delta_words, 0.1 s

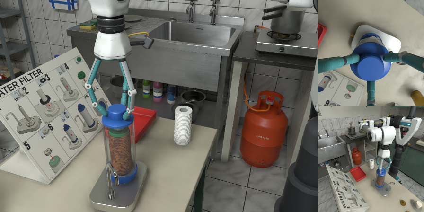R -102 375 638, 0 100 0, -33 0 -95, 48, tips 0 -29 199, 27 15 199, -26 15 200. Camera 618, 0 49 87, 100 0 0

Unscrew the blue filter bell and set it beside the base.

R right 0 tipaway 0 close 7t500502500i495498500m500500499
